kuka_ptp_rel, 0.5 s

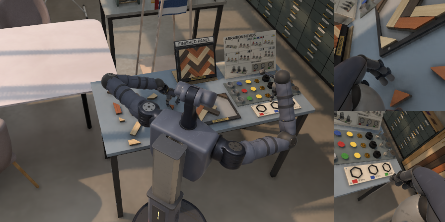R joints 77 36 -30 99 51 -115 32, 572 -254 361, 0 0 -100, 100 0 0, 96, tips 15 -12 123, 21 106 124, 4 106 125, -13 107 122, -28 104 102. L joints 89 77 -111 114 71 -34 15, 485 314 40, 0 0 -100, -87 49 0, 48, tips 15 -16 124, 24 -78 125, 7 -78 125, -10 -40 66, -22 -39 60. Torso joints 704. Base. Camera -859 -386 1530, 61 34 -72, 52 -85 5

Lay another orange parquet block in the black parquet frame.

R: PTP_REL {A1 0.08, A2 0.00, A3 0.03, A4 -0.01, A5 0.04, A6 -0.07, A7 -0.01}
L: PTP_REL {A1 0.52, A2 -1.30, A3 -4.17, A4 -1.07, A5 -3.06, A6 3.36, A7 2.58}
L: GRIP(47.5)
